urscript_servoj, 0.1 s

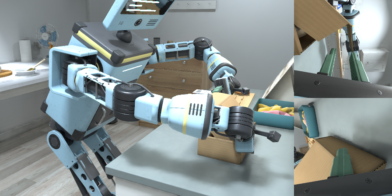R joints 114 29 -87 43 141 -73 -5, 694 -173 63, 6 82 -57, 17 -57 -80, 0. L joints 133 33 -125 91 -141 -48 -56, 542 7 149, -6 -100 0, -28 1 96, 30. Torso joints 355. Base. Camera 780 -1100 447, -42 87 -27, 90 44 1
servoj([1.9815, 0.5052, -1.5107, 0.7461, 2.4544, -1.2668, -0.0947]) # right
rq_move(255) # right
servoj([2.3164, 0.5763, -2.1813, 1.5885, -2.4607, -0.8416, -0.9692]) # left
rq_move(185) # left
set_torso([0.355])
set_base([0.000, 0.000, 0.0000])

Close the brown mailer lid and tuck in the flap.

rq_move(246) # right
servoj([2.3435, 0.6324, -2.2008, 1.6279, -2.4853, -0.8611, -0.9566]) # left
